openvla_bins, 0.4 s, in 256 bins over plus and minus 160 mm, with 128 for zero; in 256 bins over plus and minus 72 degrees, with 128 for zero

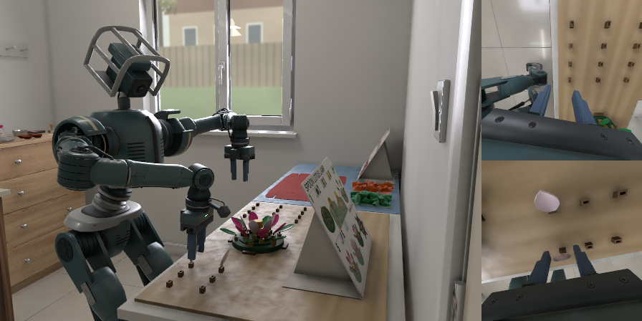R -121 247 1145, -7 98 20, -33 16 -93, 44. L -4 65 1610, 1 99 17, 84 9 -53, 41. Base. Camera 496, 0 -99 -17

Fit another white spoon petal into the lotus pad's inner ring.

128 128 128 128 128 128 61 128 128 128 128 128 128 95 128 128 128
